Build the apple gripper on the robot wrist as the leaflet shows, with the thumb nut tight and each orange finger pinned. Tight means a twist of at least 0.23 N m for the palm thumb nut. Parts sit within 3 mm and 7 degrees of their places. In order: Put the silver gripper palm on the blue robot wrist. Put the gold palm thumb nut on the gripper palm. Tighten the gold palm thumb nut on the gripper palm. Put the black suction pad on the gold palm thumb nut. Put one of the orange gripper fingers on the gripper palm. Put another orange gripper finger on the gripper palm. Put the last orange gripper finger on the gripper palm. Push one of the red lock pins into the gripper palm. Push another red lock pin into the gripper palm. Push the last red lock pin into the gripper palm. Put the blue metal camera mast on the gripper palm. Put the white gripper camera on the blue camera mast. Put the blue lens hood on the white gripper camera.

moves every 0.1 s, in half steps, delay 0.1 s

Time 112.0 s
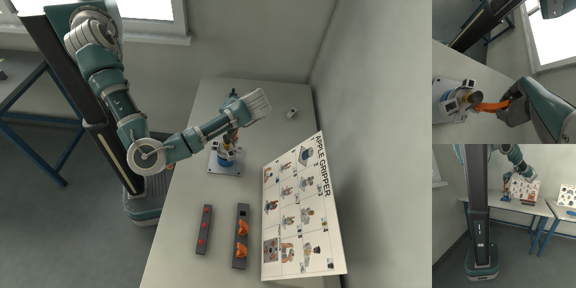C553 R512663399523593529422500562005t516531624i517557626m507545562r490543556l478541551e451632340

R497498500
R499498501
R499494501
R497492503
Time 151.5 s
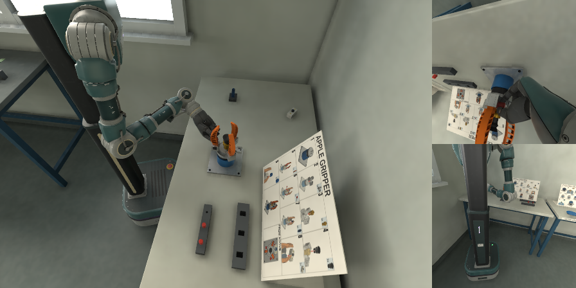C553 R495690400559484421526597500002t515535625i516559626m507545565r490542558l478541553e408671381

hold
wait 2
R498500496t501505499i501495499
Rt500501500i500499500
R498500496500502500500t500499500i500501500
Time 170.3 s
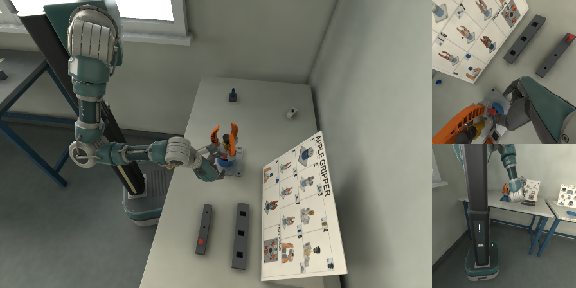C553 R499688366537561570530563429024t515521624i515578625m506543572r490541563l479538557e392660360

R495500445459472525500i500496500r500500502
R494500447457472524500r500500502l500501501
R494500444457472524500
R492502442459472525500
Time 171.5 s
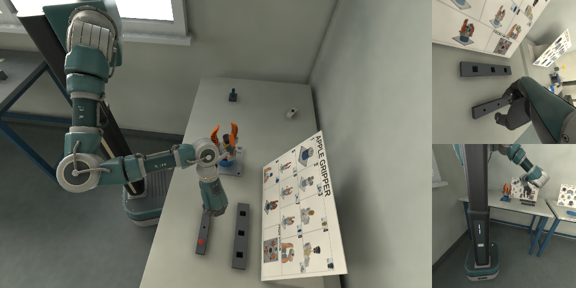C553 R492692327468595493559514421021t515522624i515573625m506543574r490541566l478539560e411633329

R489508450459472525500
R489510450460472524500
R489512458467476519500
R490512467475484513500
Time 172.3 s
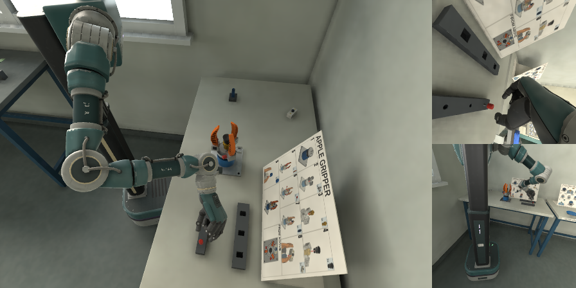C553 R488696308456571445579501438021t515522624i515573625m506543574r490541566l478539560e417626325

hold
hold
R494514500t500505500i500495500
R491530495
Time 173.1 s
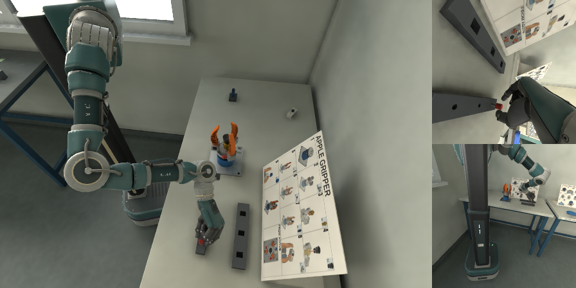C553 R486703306456571445579501438012t515528624i515566626m506543574r490541566l478539560e416629326

R497504500t500504500i500494500
Rt500504500i501494500
Rt500504500i501494500
Rt500505500i501494500
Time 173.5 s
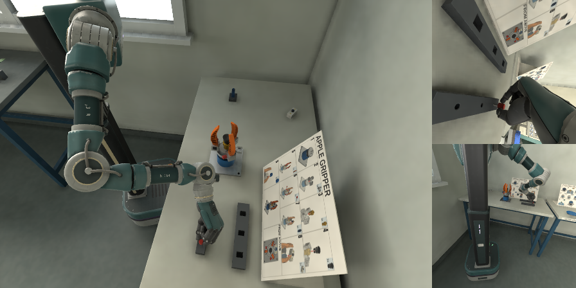C553 R485704306456571445579501438003t515533625i516559626m506544574r490541566l478539560e416630327

Rt500502499i500497499
Rt501505498i501494498m500500498r500500498l501500498
Rm500500497r500500497
R499498501t501508498i501493498m500500497l501500497
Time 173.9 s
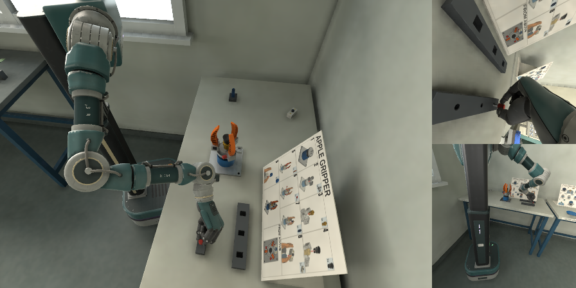C553 R485704306456571445579501438002t515534624i516557626m506544573r490541565l479539559e416630327

Rm500500497r500500497
Rm500500497r500500497l500500498
Ri501493498m500500497l500500498
Rm500500497r500501498l500501498
Rm500500497
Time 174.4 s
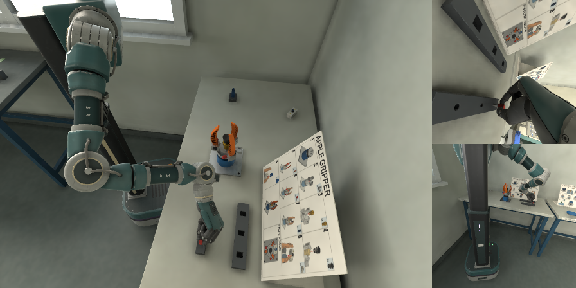C553 R485704306456571445579501438001t515535624i516557626m506544569r490541561l479539555e416630327

R499490501t500507498r499501498l500501499e503488494
R499480501i501492497l500501499
R497468500l500501499
R499458501503500500500
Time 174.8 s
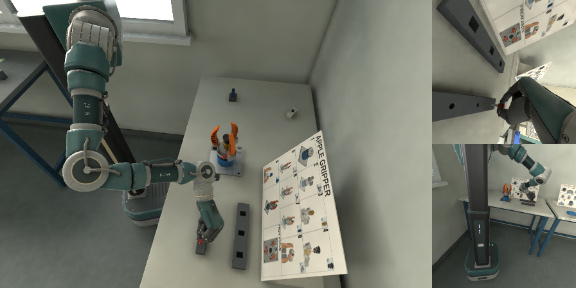C553 R485700306456571445579501439000t515538623i517552624m506544566r490542559l478541554e416626325

R513444509510494501500m500500499r500501499l500500499
R533438524520488505500t500503499
R556442539532480510500t500500501i500501502m500500508r500498508l501498506
R487514494493504499500t500501502l501498507
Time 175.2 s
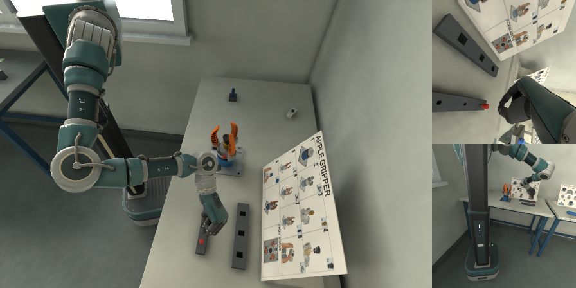C553 R492689311458577452584512447000t515539623i517552625m506544567r490541560l478540554e418617321

R460536475477514493500t500501501i500499501m500500507
Rt500504500
Rt500504499i500495499r500501500
Rt501508497i502491497m500500497r500500497l500500498
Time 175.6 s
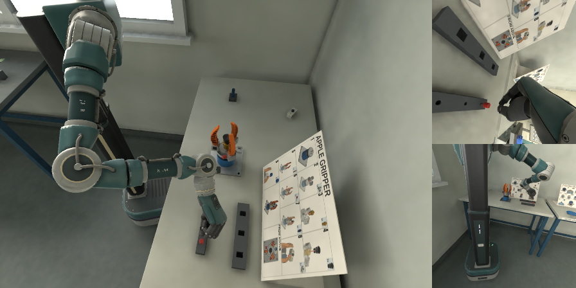C553 R488693307458574447581504441000t515540625i516553626m506544574r490540566l479539560e416621322

R497504500r500500498
R496512502497502500500t501500499i500502500m500500498
R494518500496502499500t500489500i497516502m500500502r500500501l500500501
R494520500494502497500t500483500i498517500m500500503r500500502
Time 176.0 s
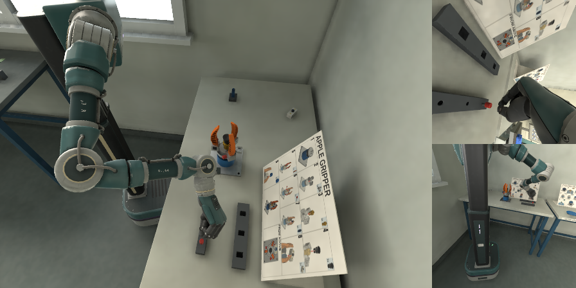C553 R487696307457573446580503440000t515537624i517551626m506544572r490540564l478539558e416623323

R492520500493502499500i498521501
R492522500494502500500i499516499
R493524499496502499500i499508499
R493522496
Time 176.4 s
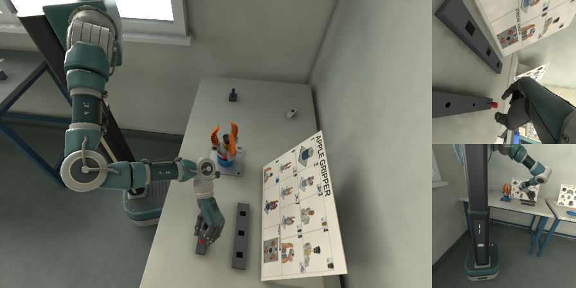C553 R486701306457571444579500439021t515522624i515573626m506544574r490540566l478539559e416627326

R491518495i500499499
R491514495
R493510499
hold
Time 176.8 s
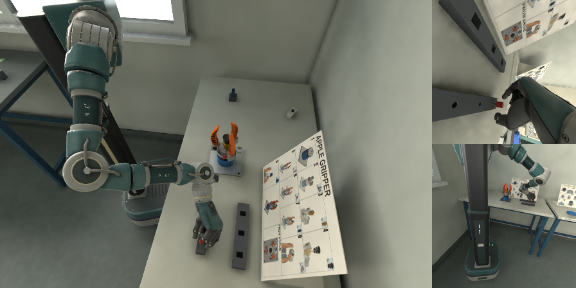C553 R485704305457571444579500439021t515521624i515572625m506544574r490540566l478539559e415629326

R497500500
hold
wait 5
R497498500
hold
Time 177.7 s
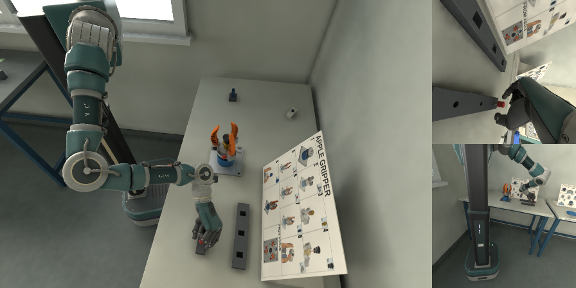C553 R484704305457571444579500439021t515521624i515572625m506544574r490540566l478539559e415629326

hold
Rt500501500
Rt500505500i500496500
Rt500505500
Rt500505500i500496500
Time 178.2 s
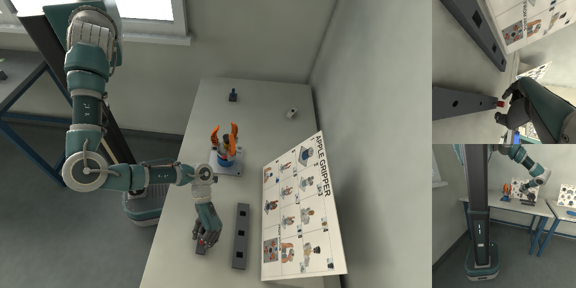C553 R484704305457571444579500439016t515525624i515569625m506544574r490540566l478539559e415629326

Rt500504500i500496500
Rt500504500i500496500
Rt500504500i500496500
Rt500504500i500495500
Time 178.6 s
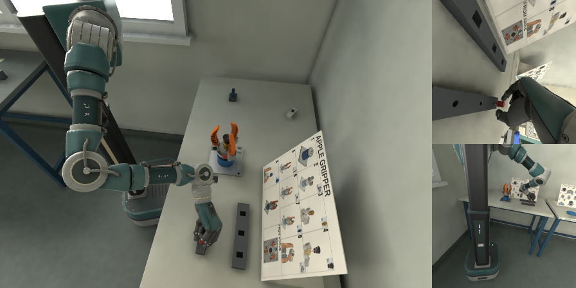C553 R484704305457571444579500439009t515530624i515565625m506544574r490540566l478539559e415629326

Rt500504500i500495500
Rt499504500i500495500
Rt500504500i501495500
Rt500505500i501495500
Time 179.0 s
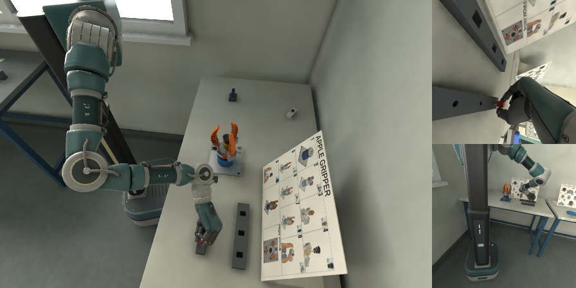C553 R484704305457571444579500439003t515534625i516560626m506544574r490540566l478539559e415629326

Rt500501499i500498499
Rt500504498i500496498m500500498r500501498l501500499
Rm500500497r500500497l501501498
Rt501505499i501496499m500500497l501500497
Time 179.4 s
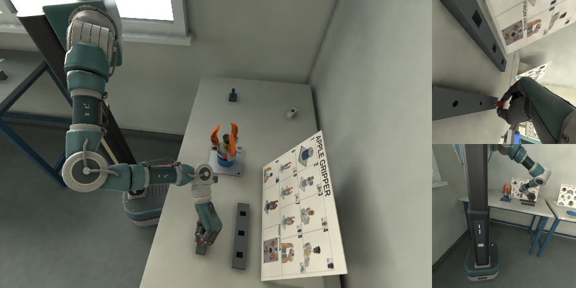C553 R484704305457571444579500439001t515535624i516558625m507544572r490540565l479539558e415629326

Ri501496499m500500497r500500497l500500498
Rm500500497l500501498
Ri500495499r500501498
Rt500505499m500500498r500501498
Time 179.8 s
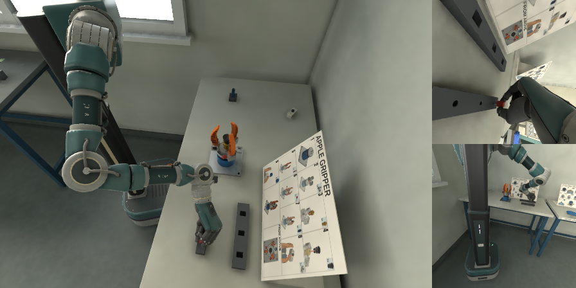C553 R484704305457571444579500439001t515535624i516559625m507544569r490540562l479540555e415629326

R500494503l500500499
R500490503i501495498
R500482503m500500499
R502476504e505482491
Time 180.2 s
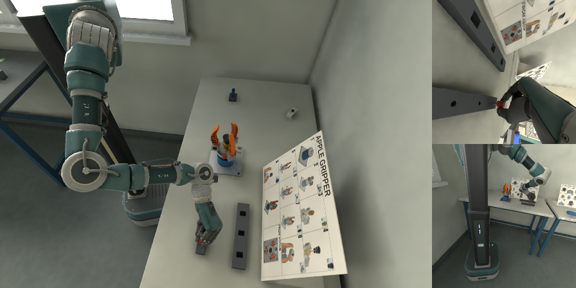C553 R484702305457571444579500439001t515535625i516558625m507544568r490541560l478540555e415628326

R502470504t501506498r500501499e506478490
R500466503m500500499l501500499e505476488
R509454505506498503500
R525442511516492506500i501494499r500500499
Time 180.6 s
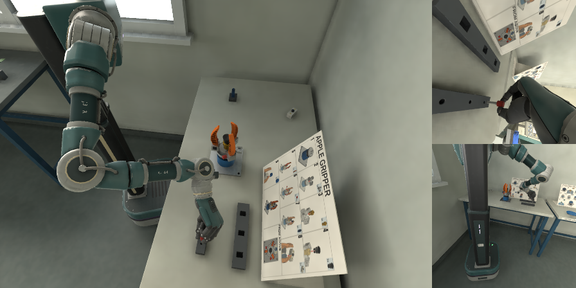C553 R486695306457571445580501439000t515538623i516556624m507544567r490542559l479540554e416621323

R547438528530486508500t500504499i500496499m500500499
R565440547540480512500i500497499r500500499l500501499
R490506496496502499500t499498501i499501501m499500508r500499507l500499506
Rt500500502i500500502
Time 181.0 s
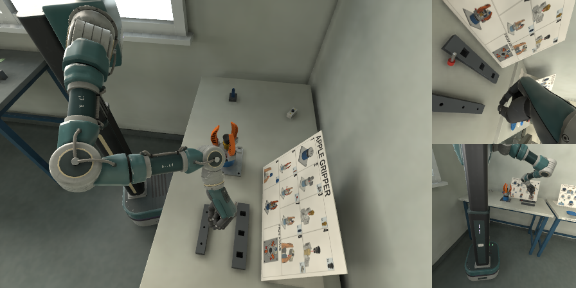C553 R493687310457576452583512446000t515540623i517553624m506544568r490541560l479540554e419616321

R471520487t500501501r500499506
Rt500504500i501496500m500500502
Ri501495499
Rt500508498i501491497m501500497r500500498l500500498
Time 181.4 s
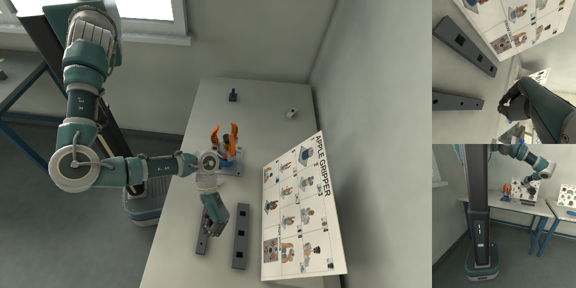C553 R490689308457575449582509443000t515541625i517553626m506544574r490540566l479539560e417617321

Ri501490497r500500497
Rt501508497m500500497l501500497
Rt501508497m500500497r500500497
Rm500500497r500500497l501501498
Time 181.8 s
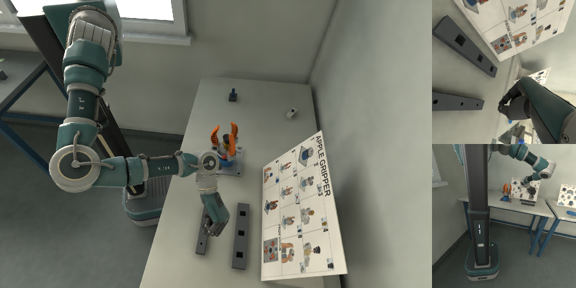C553 R489689308457575449582509443000t515541624i517552626m506544571r490540563l479539557e417617321

Rm500500497r500500497l500500498
Rm500500497r500500497l500500498
Rm500500497l500500498
Rm500500497r500501498l500501498
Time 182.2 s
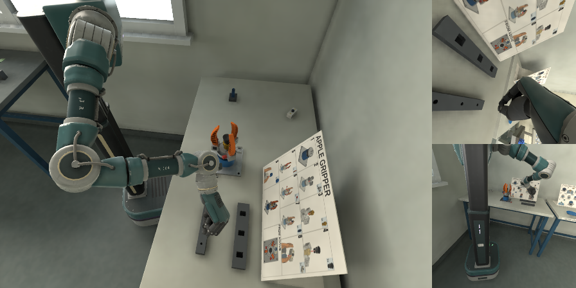C553 R489689308457575449582509443000t515541624i517551626m506544567r490540560l479540554e417617321

Rm500501498
R497470503501500499500t501504499i501496499m500501500r499501500l501500500
R496434504504500496500t500492500i499509500m500499505r500500502l500500503
R489414506511500491500t500480501i498519501m500500506r500499506l500499503e447492496
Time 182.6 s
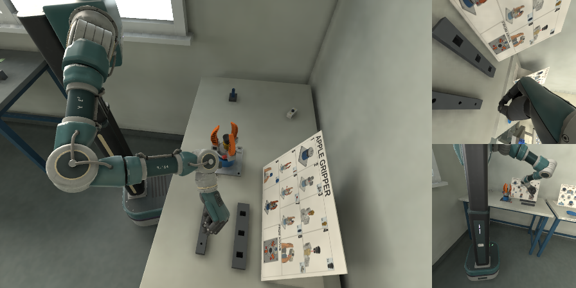C553 R490683308458576450582508443000t515540624i517553626m506544566r490541559l479540554e415614320

R479414500518500486500t500479500i498521500m500500506e417530512
R470414492522502482500m500500505r500500504l500500502
R467404489524502479500t500494499i500507499r500500502l500500502
R465394491526500477500r500500502e430546534
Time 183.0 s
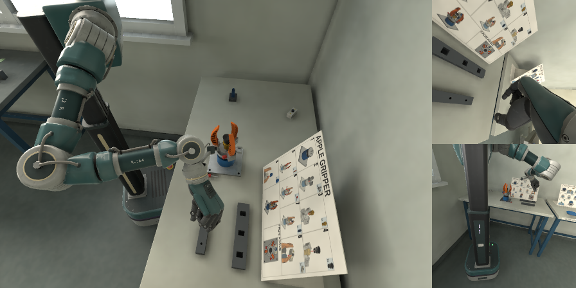C553 R485664307469588464583506444024t515520624i515573626m507544574r490540565l478540557e397620324

R463390491527500476500l500500502e447554538
R457398491530500476500
R441422491530500476500
R427450489528502477500
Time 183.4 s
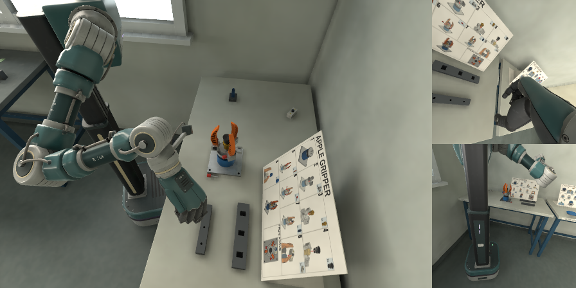C553 R475643306487598484584502445025t515519624i515574625m507544574r490540566l478540559e386630332

R426480490526502480500l501499501
R436498494519500485500
R456504498511500491500
R477502501507500495500
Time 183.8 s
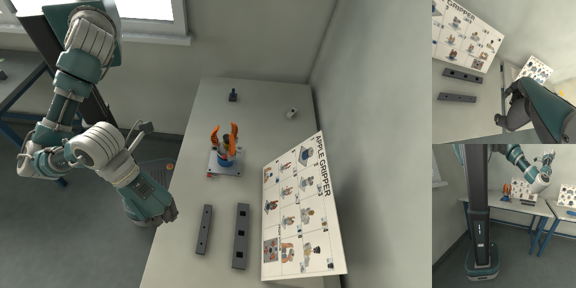C553 R463641305499600497584500445025t515519624i515574625m507544574r490540566l479539560e378637340

R493500502
hold
hold
hold
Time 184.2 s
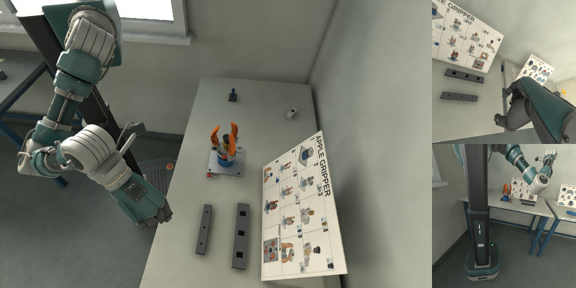C553 R461641304500600499584500445025t515519624i515574625m507544574r490540566l479539560e376638342

R500500503
hold
R502502504
hold
R503500503
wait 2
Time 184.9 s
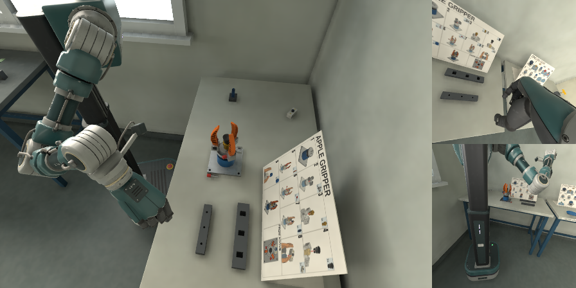C553 R461642305500600499584500445025t515519624i515574625m507544574r490540566l479539560e376638342

B499502500
B496510500
B490525500
B485538500
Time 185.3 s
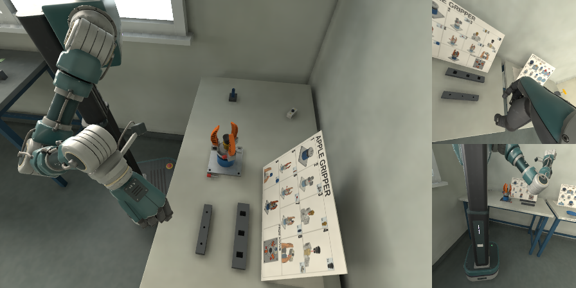C553 R460642308499600500584500445025t515519624i515574625m507544574r490540566l479539560e374638346

B483543499
B485539499
B490526500
hold
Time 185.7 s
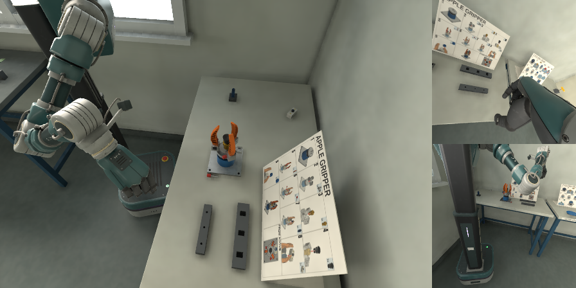C553 R448641325500600499583499445025t515519624i515574625m506544574r490540566l479539560e364638361

hold
hold
hold
hold
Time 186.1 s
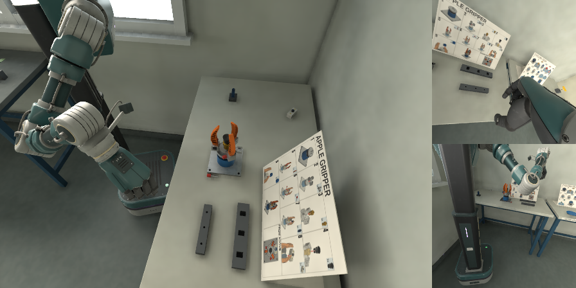C553 R450642322500600500584500445025t515519624i515574625m507544574r490540566l479539560e365638360

hold
hold
hold
hold
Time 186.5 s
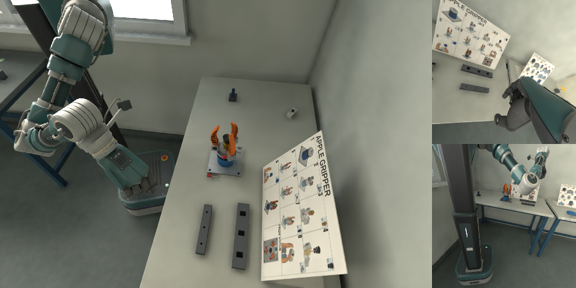C553 R449642323500600499584500445025t515519624i515574625m507544574r490540566l479539560e364638361

hold
R515522522505514494500
R528548541509528490500t500505500i500495500m500500499r500500499l500500499
R536568553512536487500t500502500i500498500m500500501r499500500l500501500
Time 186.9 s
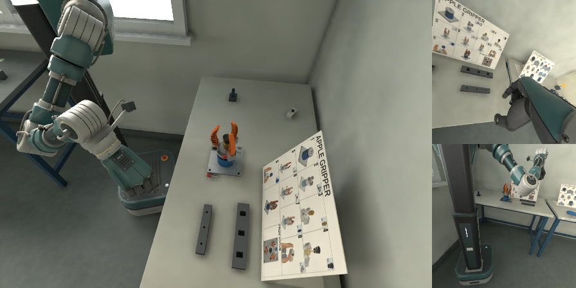C553 R451645325503600502579499439025t515519624i515574625m507544574r490540566l479539560e365640362

R539576562515540484500t500503500i500497500m499500500
R543578566516542482500t500499500i500501500m500500501l500500501
R545576567516542482500
R545574567516544482500
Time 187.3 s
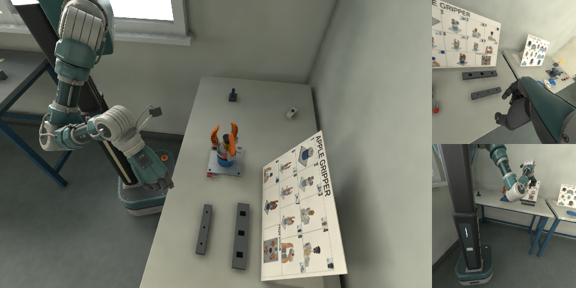C553 R462663340519598511554499416021t515522624i515572625m506544574r490540566l479539560e369656379

R543572566516544482500
R545572564516542482500i500499500e519536568
R546574565515542484500t500501500e506516538
R543578566515544484500e504510525
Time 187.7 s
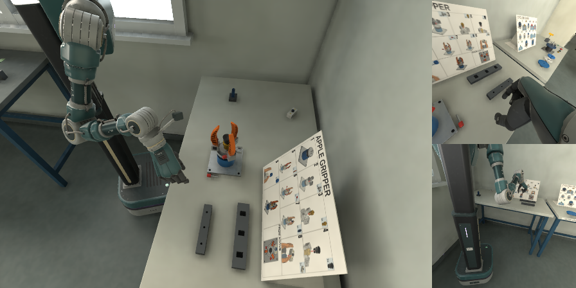C553 R472679354535593513525505403022t515521624i515572625m507544574r490540566l479539560e374664394

R541578566516544482500e511512526
R542576564516544482500e518512524
R543572560516542482500e526512515
R535564548513532485500e524508503
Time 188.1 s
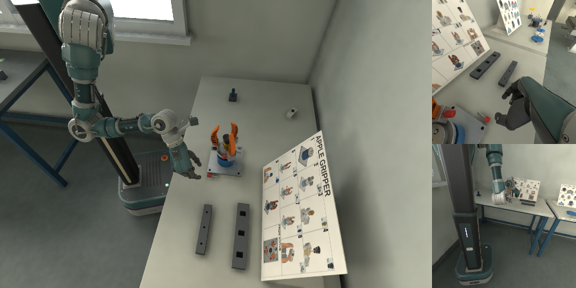C553 R483696368551585510494515401021t515522624i515572625m507544574r490540566l479539560e378667399

R523554534508522491500e516502491
R511538518504512496500e509496481
R502522507e502494480
R497510500e498496485
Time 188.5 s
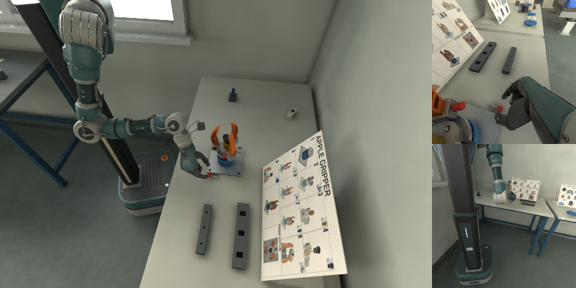C553 R486704372556583507484519403021t515522624i515572625m507544574r490540566l479539560e380667396

hold
hold
hold
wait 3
R499498501
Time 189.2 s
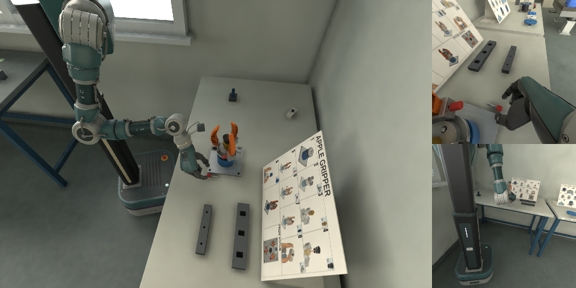C553 R486705372556583507484519403021t515522624i515572625m507544574r490540566l479539560e380667396

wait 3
R500500500t500504500i500495500
R501504501501502499500e503498494
R503508503t500504500i500495500e504498490
R503510503t500501500l500500499e504498490
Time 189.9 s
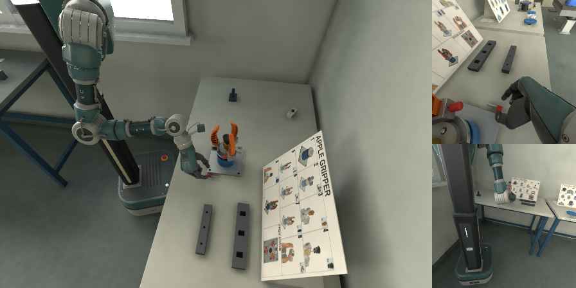C553 R486706372556582507484520403015t515526624i515567626m507544574r490540566l479539560e380667395

R503508503t500505499i500494498m500500498r500501498l500500498e505500494
R503508503t500499500i500499500m499500500r501500500l501500500e505500497
R504508501t500503499i500496499m500500499r500500499l501500499
R504508501499502499500t501504499i501495499m500500497r500500497l501500497
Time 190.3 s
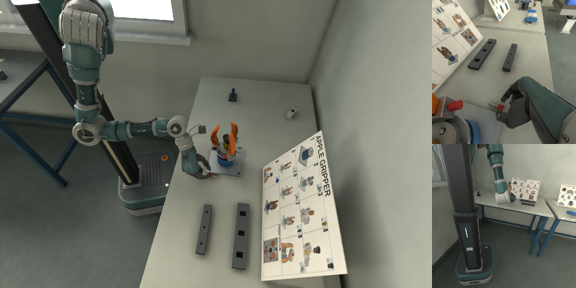C553 R487708372556582507484520403011t515528624i516564625m506544574r490540566l479539559e381667394

R503510503t500500501i499500500m500500501r500500501l500500501
R500510503t500502500i500498500m499500500r500501500l500500501
R499510501t499498501i499505501m500500502r500500502
R499510501m500500501l500500501
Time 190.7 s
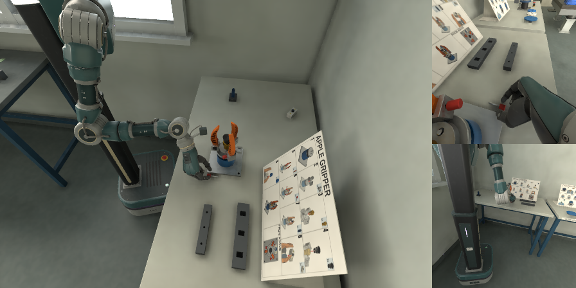C553 R488710372557582506483519403008t515530624i516562625m506543573r490540565l479539559e382667395

R499510501
R500508500t500499500
hold
hold
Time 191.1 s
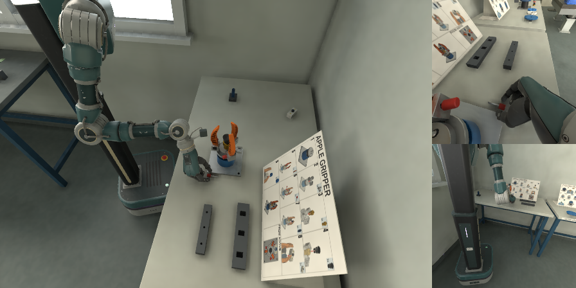C553 R488712371557582507483519403011t516529624i515565625m506543574r490540566l479539560e382667395

Rt499498500
hold
Rt499498501
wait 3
R500500503496500502500t499504500i500496500
R500500503492500500500t499505500
R499502504490500502500t499506500i500496500
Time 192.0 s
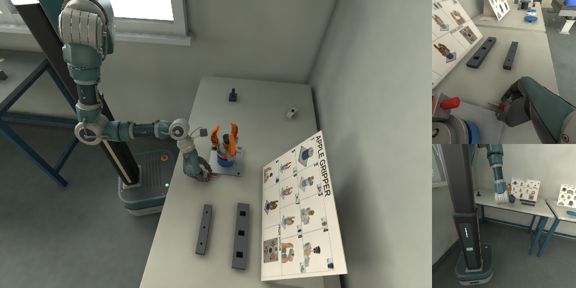C553 R488711372556582505483518403009t516529625i515563625m506543574r490540566l479539560e382667395

R496504504490500502500t499506499i500496500
R497504503493500502500t499507499i501496500
Rt498507499i501495500
Ri501495500
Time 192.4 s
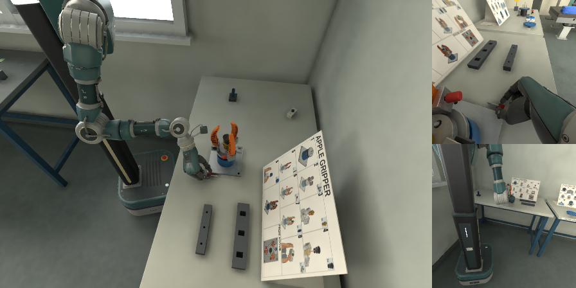C553 R488711372556583501483513402002t518534625i516558625m506543574r490540566l479539560e382668397

Rt497506499i500496500
Rt497507499i500495500
R500506497t497503499i500499500
R498506493t498507498i501495498m500500499r500500499l500500499
